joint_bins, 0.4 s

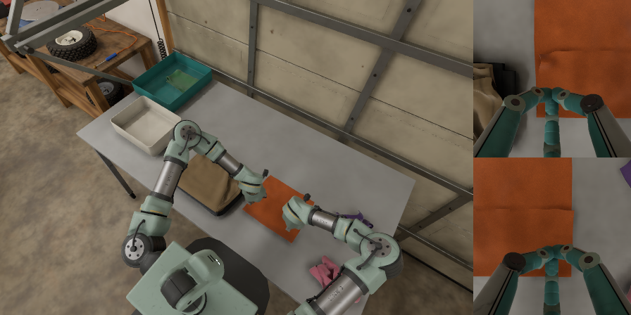R joints 107 22 -122 113 -121 72 14, 490 -87 890, 25 -1 -97, -49 -86 -12, 0, tips 0 -4 146, 6 3 147, -9 4 145. L joints 110 22 -126 114 -118 67 14, 490 102 890, 24 0 -97, 48 -87 12, 0, tips 0 7 147, 5 -3 147, -6 -4 147. Torso joints 342. Base. Camera 30 -130 1959, 45 33 -83, 58 -81 0

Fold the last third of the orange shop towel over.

120 120 133 67 173 130 60 105 128 107 129 148 140 130 111 138 130 118 119 133 68 173 132 61 106 128 149 128 148 117 129 108 117 129 128 128 128 128
